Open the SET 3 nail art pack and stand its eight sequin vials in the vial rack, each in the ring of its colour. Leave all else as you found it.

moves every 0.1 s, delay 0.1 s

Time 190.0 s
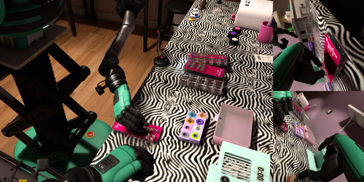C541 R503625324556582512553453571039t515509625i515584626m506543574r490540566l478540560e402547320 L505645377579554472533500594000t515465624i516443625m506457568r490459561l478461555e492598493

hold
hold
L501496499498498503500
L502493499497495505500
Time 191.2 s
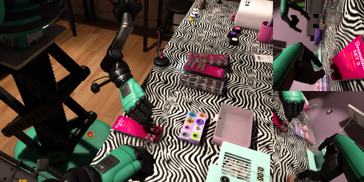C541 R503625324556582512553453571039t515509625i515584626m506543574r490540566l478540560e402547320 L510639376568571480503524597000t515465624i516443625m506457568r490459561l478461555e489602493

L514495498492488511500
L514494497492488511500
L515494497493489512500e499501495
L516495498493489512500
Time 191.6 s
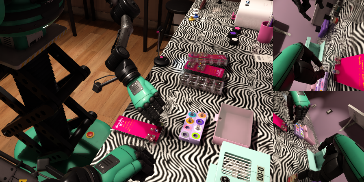C541 R503625324556582512553453571039t515509625i515584626m506543574r490540566l478540560e402547320 L515638375558579482481534592000t515465624i516443625m506457568r490459561l478461555e486605492

L517496498492488511500
L516497498492488511500
L516496497492489511500
L517496498492489512500
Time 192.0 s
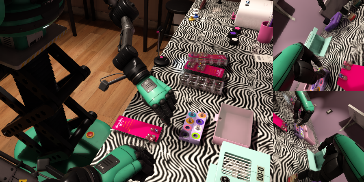C541 R503625324556582512553453571039t515509625i515584626m506543574r490540566l478540560e402547320 L523636374545587481458540581000t515465624i516443625m506457568r490459561l478461555e485606488

L517497498492488512500
L517497499492488511500
L517498499492489511500
L516498498493489511500
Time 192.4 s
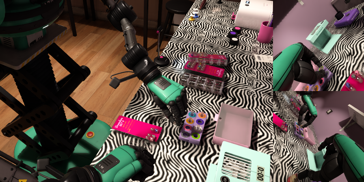C541 R503625324556582512553453571039t515509625i515584626m506543574r490540566l478540560e402547320 L528635374535591478440540570000t515465624i516443625m506457568r490459561l478461555e484607486

L515499498493488512500e499499490
L514499498492488512500
L514500499492488511500
L514500499492489511500
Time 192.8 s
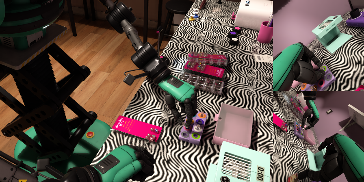C541 R503625324556582512553453571039t515509625i515584626m506543574r490540566l478540560e402547320 L535635373522593471421534552000t515465624i516443625m506457568r490459561l478461555e482607481

L513500499492489511500
L511500499492488512500
L510501500493488512500
L509501500493489511500
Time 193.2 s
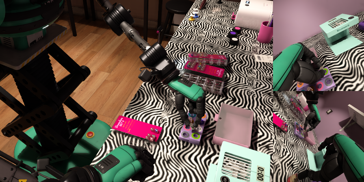C541 R503625324556582512553453571039t515509625i515584626m506543574r490540566l478540560e402547320 L540635372511592463409525534000t515465624i516443625m506457568r490459561l478461555e481607477

L508501500492489511500
L506502500492488511500
L505502500493488512500
L503502500493489511500
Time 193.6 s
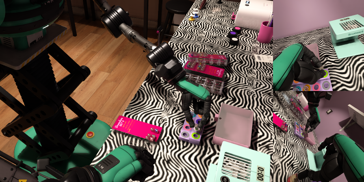C541 R503625324556582512553453571039t515509625i515584626m506543574r490540566l478540560e402547320 L543636372503588453402512515000t515465624i516443625m506457568r490459561l478461555e479608473

L502503501493490509500
L500504501495492507500
L500503501497496504500
L500503500499499502500
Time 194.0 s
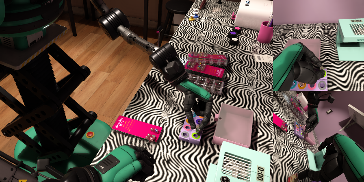C541 R503625324556582512553453571039t515509625i515584626m506543574r490540566l478540560e402547320 L544637371499584446400501503000t515465624i516443625m506457568r490459561l478461555e477609472

L500505501
L500506500
L500506501
L500504500
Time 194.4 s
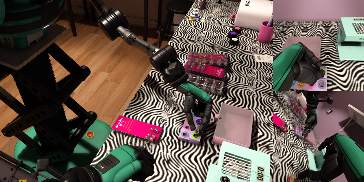C541 R503625324556582512553453571039t515509625i515584626m506543574r490540566l478540560e402547320 L544639372498584446400499502000t515465624i516443625m506457568r490459561l478461555e476609472

hold
hold
hold
L499500499
L498501499
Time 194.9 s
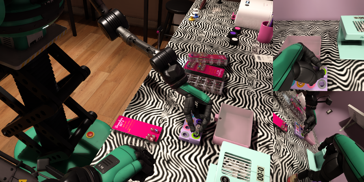C541 R503625324556582512553453571039t515509625i515584626m506543574r490540566l478540560e402547320 L544640372498584446400499502000t515465624i516443625m506457568r490459561l478461555e476609472

L498502500
L499502500e502499502
hold
L501500501
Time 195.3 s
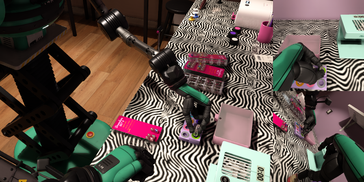C541 R503625324556582512553453571039t515509625i515584626m506543574r490540566l478540560e402547320 L543641371498584446400499502000t515465624i516443625m506457568r490459561l478461555e476609472

hold
hold
L500500500
L500501500
L500502500
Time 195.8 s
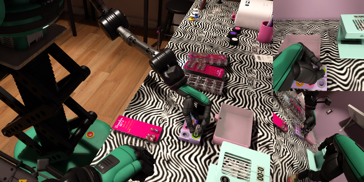C541 R503625324556582512553453571039t515509625i515584626m506543574r490540566l478540560e402547320 L543642371498584446400499502000t515465624i516443625m506457568r490459561l478461555e477609472

L500502500
L500502500
L500502500
hold
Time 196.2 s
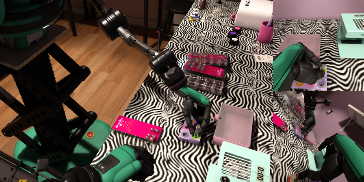C541 R503625324556582512553453571039t515509625i515584626m506543574r490540566l478540560e402547320 L543642371498584446400499502000t515465624i516443625m506457568r490459561l478461555e476609472

hold
L500500500
hold
Lt500497499i500503500
Lt500499500i500501500
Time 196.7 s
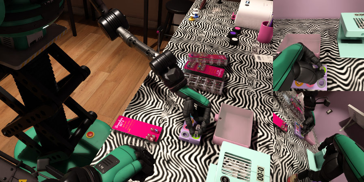C541 R503625324556582512553453571039t515509625i515584626m506543574r490540566l478540560e402547320 L543643371498584446400499502000t515465624i516443625m506457568r490459561l478461555e476609472

Lt500501500i500500499
Lt500502500i500499499
Lt500502500i500498500
Lt500502500i500497500
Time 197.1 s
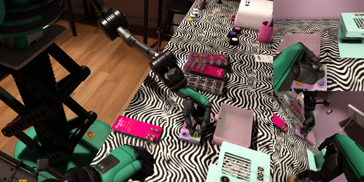C541 R503625324556582512553453571039t515509625i515584626m506543574r490540566l478540560e402547320 L543643371498584446400499502002t515466624i516442625m506457568r490459561l478461555e476609472

Lm500500501r500500501l500500501
Li499498500m500500502r500500502l500500502
Lm500501503r500501503l501501502
Lm500501503r500500502l501501502
Li500499500m500500502r500500502l500500502
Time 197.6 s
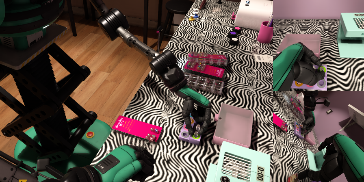C541 R503625324556582512553453571039t515509625i515584626m506543574r490540566l478540560e402547320 L543643371498584446400499502005t515468624i515439625m507458572r490460564l479461558e476609472

Lm500500502r500500502
Ll500500501
Lt500503500i499497500m500499502
L500497500t500508500i499493500
L499495500
L499491500
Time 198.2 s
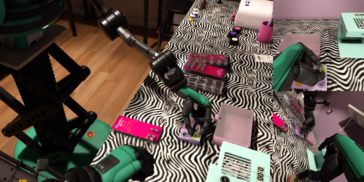C541 R503625324556582512553453571039t515509625i515584626m506543574r490540566l478540560e402547320 L543642371498584446400499502013t515473625i515434625m507456574r490460566l478461559e477609472

L500489500i500498500
L500486500501503498500
L499486500503507496500
L497489500505511493500
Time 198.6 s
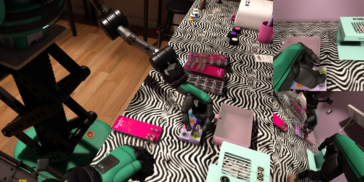C541 R503625324556582512553453571039t515509625i515584626m506543574r490540566l478540560e402547320 L543638371498584446400501505017t515476624i515431625m507456574r490460566l478461559e478608473

L496493499506513491500
L494495499506515491500
L494496500506515491500
L492496501506515491500
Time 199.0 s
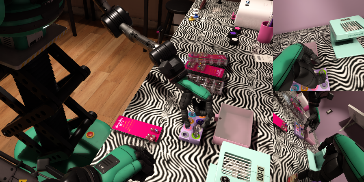C541 R503625324556582512553453571039t515509625i515584626m506543574r490540566l478540560e402547320 L541635371499589455404512525017t515476624i515431625m507456574r490460566l478461559e481607476

L491497502506515491500
L490497501506515491500
L490498502506515491500e509495512
L489498501506516490500
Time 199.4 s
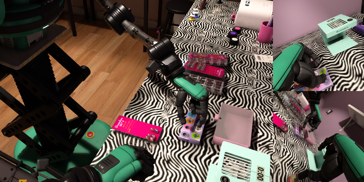C541 R503625324556582512553453571039t515509625i515584626m506543574r490540566l478540560e402547320 L538634372502593463414521546017t515476624i515431625m507456574r490460566l478461559e484606480

L489499501506516490500
L488500501506515491500
L488500501506515491500
L488499502506515491500
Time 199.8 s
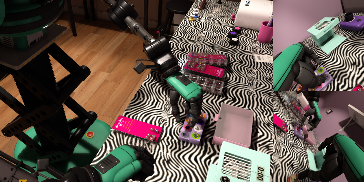C541 R503625324556582512553453571039t515509625i515584626m506543574r490540566l478540560e402547320 L533634372508595471430527566017t515476624i515431625m507456574r490460566l478461559e486604484

L487500501506515491500
L487501501506515491500
L487501502506515491500
L487501502506515491500
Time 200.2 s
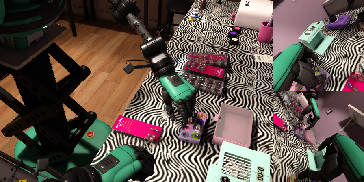C541 R503625324556582512553453571039t515509625i515584626m506543574r490540566l478540560e402547320 L528634373516596477450528582017t515476624i515431625m507456574r490460566l478461559e489602487

L487503502506515491500
L488502501506515491500
L489502502507515491500
L489503502507515491500
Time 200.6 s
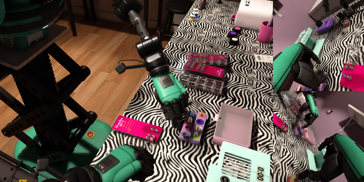C541 R503625324556582512553453571039t515509625i515584626m506543574r490540566l478540560e402547320 L524635374523595481470526592017t515476624i515431625m507456574r490460566l478461559e491600489

L490504502506515491500
L491504502506515491500e508489502
L492504501506515491500
L492505501506515491500
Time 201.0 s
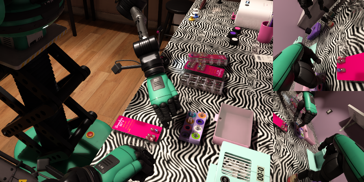C541 R503625324556582512553453571039t515509625i515584626m506543574r490540566l478540560e402547320 L520637375533593484494519598017t515476624i515431625m507456574r490460566l478461559e494596490

L493506501506515491500
L495506501506515491500
L497507501506515491500
L498506500505513492500
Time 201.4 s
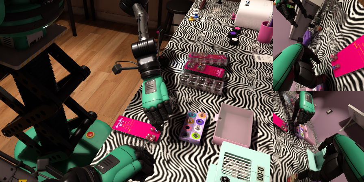C541 R503625324556582512553453571039t515509625i515584626m506543574r490540566l478540560e402547320 L517639375542590484518509598017t515476624i515431625m507456574r490460566l478461559e496592489

L499506500504510494500
L499507500503505497500
L499508500501502499500
L499505500
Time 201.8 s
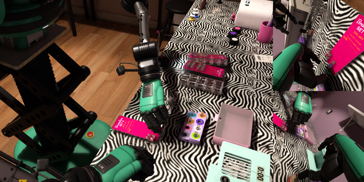C541 R503625324556582512553453571039t515509625i515584626m506543574r490540566l478540560e402547320 L517642375547587484533500595017t515476624i515431625m507456574r490460566l478461559e497590488

hold
hold
L500503501
L500506501
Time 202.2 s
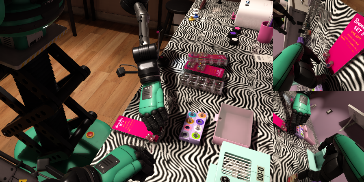C541 R503625324556582512553453571039t515509625i515584626m506543574r490540566l478540560e402547320 L517644375547586483533500594017t515476624i515431625m507456574r490460566l478461559e497590488

L500506500
L499504500
L498502501
L498501501
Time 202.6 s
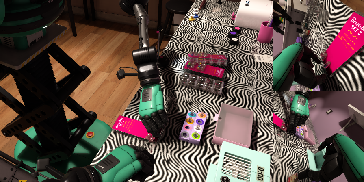C541 R503625324556582512553453571039t515509625i515584626m506543574r490540566l478540560e402547320 L517646375547587483533500594017t515476624i515431625m507456574r490460566l478461559e496591488

L496500501
L495500502
L494499502
L493499502
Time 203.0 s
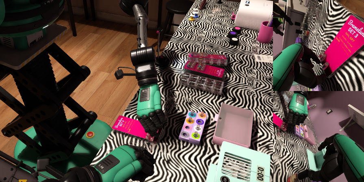C541 R503625324556582512553453571039t515509625i515584626m506543574r490540566l478540560e402547320 L515646376547586483533500594017t515476624i515431625m507456574r490460566l478461559e496592488

L493499503
L493499503
L494499502
L496500502
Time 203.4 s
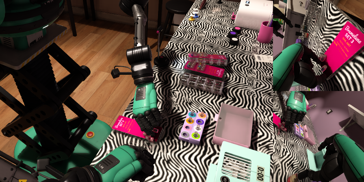C541 R503625324556582512553453571039t515509625i515584626m506543574r490540566l478540560e402547320 L512645376547586483533500594017t515476624i515431625m507456574r490460566l478461559e496593490

hold
hold
hold
L500497500t500496500i500503500
L500495499t500494500i500504500
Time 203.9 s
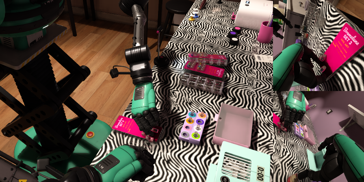C541 R503625324556582512553453571039t515509625i515584626m506543574r490540566l478540560e402547320 L512646377547587483533500594017t515476624i515431625m507456574r490460566l478461559e496593490

L498495499499500497500i500505500
L495496499498500494500t500499500i500501500
L491498499496500490500t501495499i501505499m500500499r500500499l501499499
L489501498495500486500t500499500i500502500m499500500r500500501l501500500
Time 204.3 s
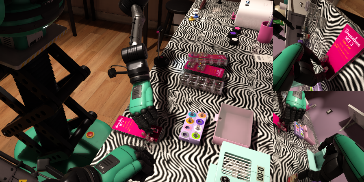C541 R503625324556582512553453571039t515509625i515584626m506543574r490540566l478540560e402547320 L511644376552583482533500594010t515471624i515435625m507456574r490460566l478461559e495593491

L488503498494500485500t500498499i500503499r500499500
L488503497494500485500t500495499i500505499m500500497r500499498l500500498e488516503
L489504497494500485500t500499500i500501500m500500501r501500500l500500501
L489504498495500485500t500496499i500503499m500500499r500500499l500500499
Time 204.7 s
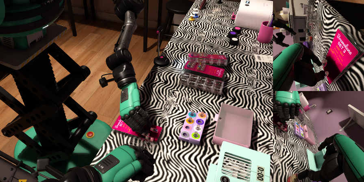C541 R503625324556582512553453571039t515509625i515584626m506543574r490540566l478540560e402547320 L506644375569568476533500594003t515466623i516440624m506456572r490459565l479461558e491600492

L491504499496500487500t500504501i500497501m500500502r500500502l500500501
L494502499496500490500l500500501
L497501499t500504501r500500501
hold
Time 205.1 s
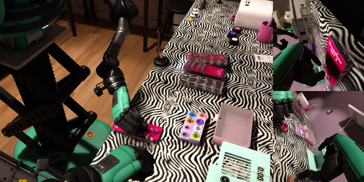C541 R503625324556582512553453571039t515509625i515584626m506543574r490540566l478540560e402547320 L504645374579555472533500594007t515469624i516438625m506457574r490459566l479461559e485606493

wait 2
L499501501
L499503501
L500505501
L500504500
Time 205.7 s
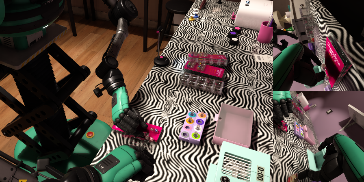C541 R503625324556582512553453571039t515509625i515584626m506543574r490540566l478540560e402547320 L503646374579555472533500594008t515469624i516437625m506457574r490459566l479461560e484607493

L500503501
hold
L500501502
L501500502
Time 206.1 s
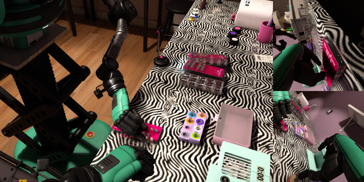C541 R503625324556582512553453571039t515509625i515584626m506543574r490540566l478540560e402547320 L503647374579555472533500594008t515469624i516437625m506457574r490459566l479461560e484608493

L501501502
hold
L500501501
hold
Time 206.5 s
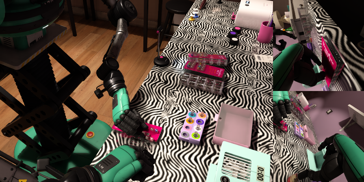C541 R503625324556582512553453571039t515509625i515584626m506543574r490540566l478540560e402547320 L504647375579555472533500594008t515469624i516437625m506457574r490459566l479461560e484608494

hold
hold
L501500500t500495500i500504500
hold
